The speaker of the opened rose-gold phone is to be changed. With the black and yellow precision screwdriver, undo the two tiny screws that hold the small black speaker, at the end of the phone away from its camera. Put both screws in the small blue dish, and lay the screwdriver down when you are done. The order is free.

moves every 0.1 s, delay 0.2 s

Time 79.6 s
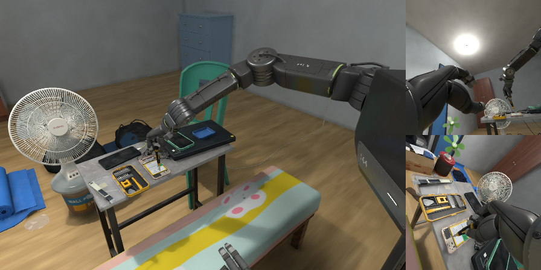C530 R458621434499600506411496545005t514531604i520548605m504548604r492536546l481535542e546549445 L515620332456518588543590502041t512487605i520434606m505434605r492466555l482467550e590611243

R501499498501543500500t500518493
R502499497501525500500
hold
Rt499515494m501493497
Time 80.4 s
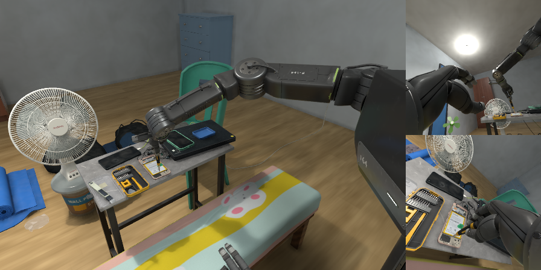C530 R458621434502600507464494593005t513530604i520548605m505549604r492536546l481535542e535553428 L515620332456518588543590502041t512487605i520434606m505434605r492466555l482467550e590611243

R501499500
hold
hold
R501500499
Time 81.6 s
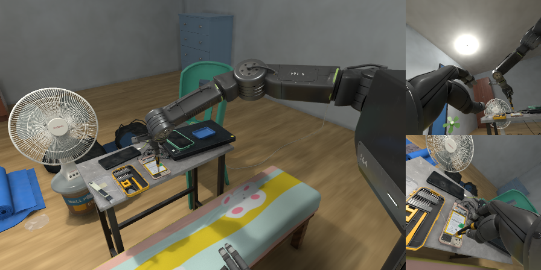C530 R457622433502600507464494593006t512530604i520548605m505549604r492536546l481535542e535554427 L515620332456518588543590502041t512487605i520434606m505434605r492466555l482467550e590611243

Rt501516494i498492497m500491496
Rt501518493i498490497
Ri498490496
hold
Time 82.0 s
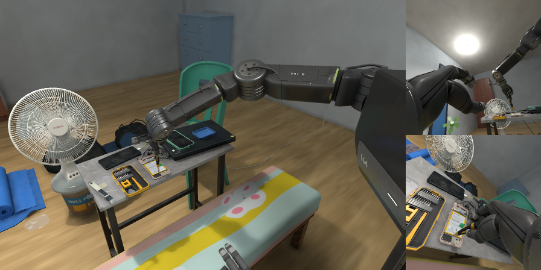C530 R457622433502600507464494593006t512530604i520548605m505549605r492536546l481535542e535554427 L515620332456518588543590502041t512487605i520434606m505434605r492466555l482467550e590611243

Rt502518493
hold
hold
R501498500
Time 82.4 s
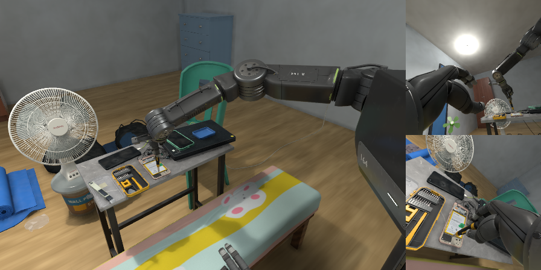C530 R457622433502600507464494593005t512530604i520547605m505549605r492536546l481535542e535554427 L515620332456518588543590502041t512487605i520434606m505434605r492466555l482467550e590611243

R501495500
R502494501
R502495502t502512496i498494498m500493497
R502497502
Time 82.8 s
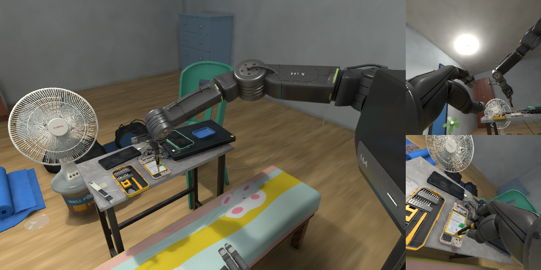C530 R457622433502600507464494593005t512530604i520547605m505549605r492536546l481535542e535554427 L515621332456518588543590502041t512487605i520434606m505434605r492466555l482467550e590611243

hold
hold
hold
hold
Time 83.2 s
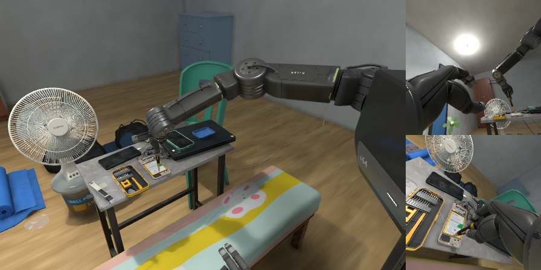C530 R458621434502600507464494593006t513530604i520548605m505549605r492536546l481535542e535553428 L515620332456518588543590502041t512487605i520434606m505434605r492466555l482467550e590611243

hold
hold
R501501500
R500502500
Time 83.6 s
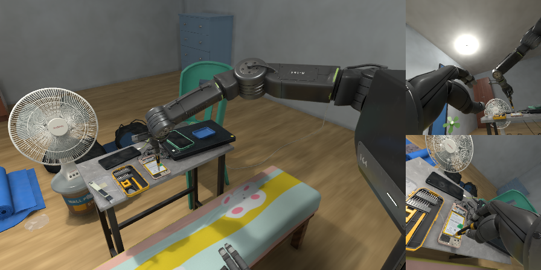C530 R458621434502600507464494593006t513530604i520548605m505549605r492536546l481535542e535553428 L515620332456518588543590502041t512487605i520434606m505434605r492466555l482467550e590611243

R500503500
R501503500
R501502500
R501502500
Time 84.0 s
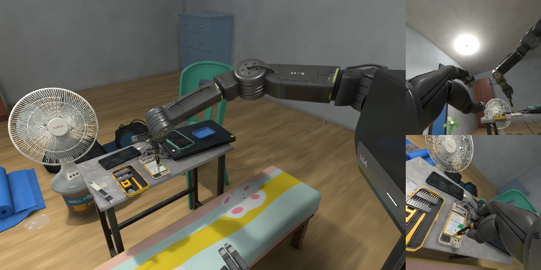C530 R457622434502600507464494593006t513530604i520548605m505549605r492536546l481535542e535553427 L515620332456518588543590502041t512487605i520434606m505434605r492466555l482467550e590611243

hold
Rt501514495i499492497
Rt502516494m500492496
Rt502518493i498490496m500491496
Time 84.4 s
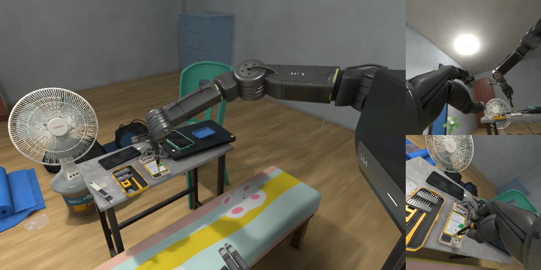C530 R457622434502600507464494593006t513530604i520548605m505549605r492536546l481535542e535554427 L515620332456518588543590502041t512487605i520434606m505434605r492466555l482467550e590611243

Rt502519493
hold
hold
hold
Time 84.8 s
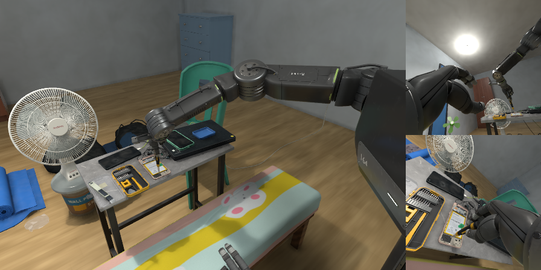C530 R457622434502600507464494593006t513530604i520548605m506549605r492536546l481535542e535554427 L515620332456518588543590502041t512487605i520434606m505434605r492466555l482467550e590611243

hold
hold
R502501500500486500500e506493513
R502501500500471500500
